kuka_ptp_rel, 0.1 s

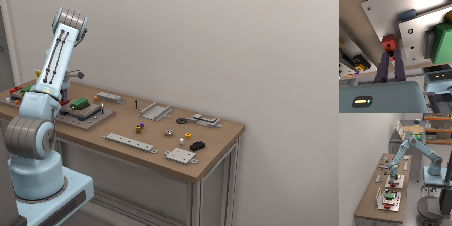R joints -14 47 34 93 -49 58 -129, 515 323 58, 0 0 -100, -8 -100 0, 14. Torso joints 530. Base. Camera -610 -850 743, 78 45 -43, 50 -87 0

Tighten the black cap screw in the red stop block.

; hold
